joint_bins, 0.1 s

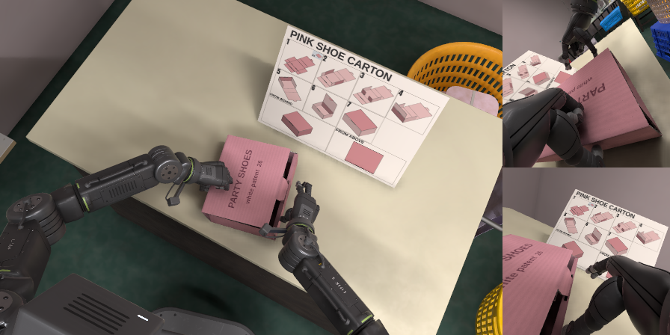R joints 16 51 -51 112 -7 -49 94, 495 -197 94, 32 29 -90, 93 -29 23, 81, tips 13 -7 103, 20 90 104, 5 89 105, -8 34 56, -18 33 50. L joints 43 24 -68 78 76 -41 -39, 503 -16 61, 5 -16 -99, -28 95 -16, 17, tips 14 -6 95, 17 -35 53, 5 -36 62, -8 -34 56, -18 -33 50. Torso joints 761. Base. Camera 120 -180 1281, 35 8 -93, 22 -97 0

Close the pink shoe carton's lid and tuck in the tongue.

128 128 128 128 128 128 128 254 128 127 128 128 128 128 128 128 128 128 128 128 128 128 128 128 128 128 128 128 128 128 52 128 128 128 128 128 128 128 128 128 128 128 128 128 128 128 128 128 128 128
